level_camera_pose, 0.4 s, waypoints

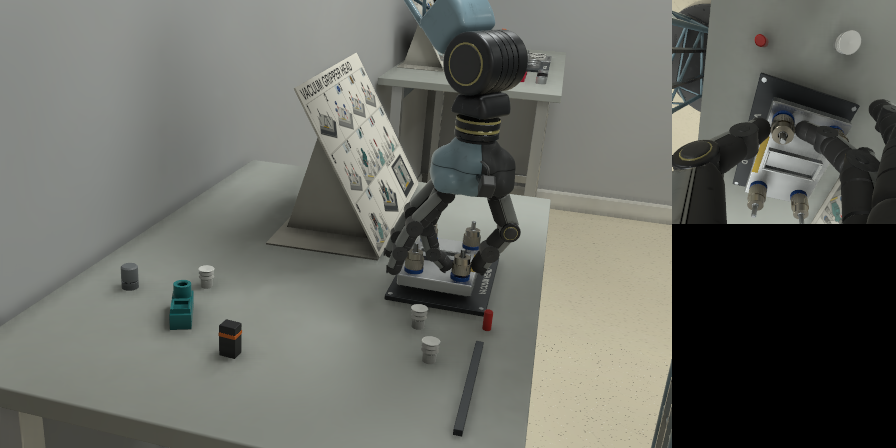R 200 423 1001, -1 100 0, -100 -1 2, 26, tips 0 -27 175, 30 97 174, 0 22 177, -30 98 175. Base. Camera 488, 2 35 93, 100 -5 0
R550606500499600500400499502026t500500500i500500500m500500500r500500500 B500500500

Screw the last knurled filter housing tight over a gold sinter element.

R550606500500600500429500429027i500505499r500505498
